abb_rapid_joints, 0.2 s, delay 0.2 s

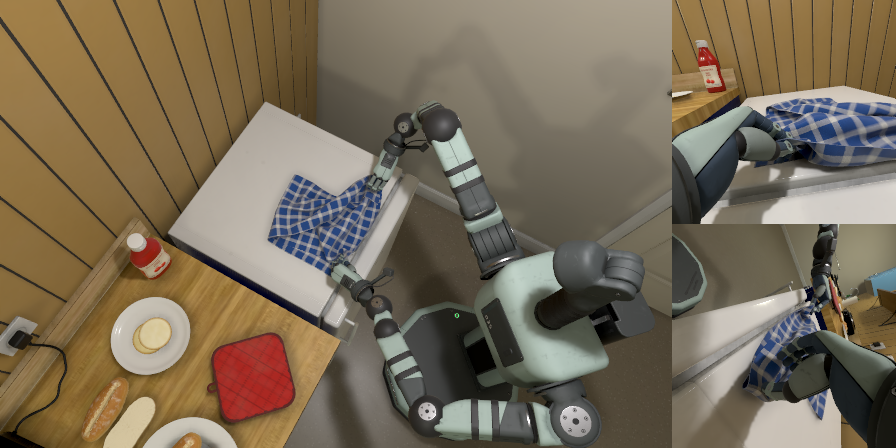R joints 154 53 -85 95 -73 -35 -106, 221 -551 45, 18 -10 -98, 59 80 3, 36, tips 12 15 105, 18 64 105, 3 64 105, -11 64 102. L joints 75 -12 74 77 2 24 -45, 397 -342 36, -20 -73 -65, -84 47 -27, 0, tips 11 -39 104, 18 -45 106, 3 -36 103, -11 -38 102. Torso joints 704. Camera 609 90 1417, -15 -36 -92, -96 28 5
T_ROB_R: MoveAbsJ [154.0,52.7,-85.3,95.1,-72.5,-35.5,-105.6], vmax, fine, tool0;
T_ROB_R: g_MoveTo 36.2;
T_ROB_R: Set_thumb [12.5,15.0,105.0];
T_ROB_R: Set_index [17.8,63.8,105.5];
T_ROB_R: Set_middle [3.2,63.9,105.5];
T_ROB_R: Set_ring [-11.0,64.4,102.3];
T_ROB_L: MoveAbsJ [74.5,-12.2,74.2,76.6,2.2,23.7,-44.7], vmax, fine, tool0;
T_ROB_L: g_MoveTo 0.0;
T_ROB_L: Set_thumb [11.1,-38.8,104.3];
T_ROB_L: Set_index [17.6,-44.5,106.1];
T_ROB_L: Set_middle [3.1,-36.0,103.1];
T_ROB_L: Set_ring [-10.7,-38.0,102.5];
Set_torso [703.8];

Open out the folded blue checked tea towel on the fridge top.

T_ROB_R: MoveAbsJ [154.5,51.6,-87.1,97.1,-74.5,-34.4,-109.4], vmax, fine, tool0;
T_ROB_R: g_MoveTo 55.8;
T_ROB_R: Set_thumb [12.4,3.6,105.0];
T_ROB_R: Set_index [17.9,75.2,105.5];
T_ROB_R: Set_middle [3.2,75.4,105.5];
T_ROB_R: Set_ring [-10.0,75.8,102.3];
T_ROB_L: g_MoveTo 0.5;
T_ROB_L: Set_thumb [14.9,-56.6,96.6];
T_ROB_L: Set_index [15.7,-28.2,99.4];
T_ROB_L: Set_middle [4.0,-34.0,102.0];
T_ROB_L: Set_ring [-10.7,-38.8,102.4];
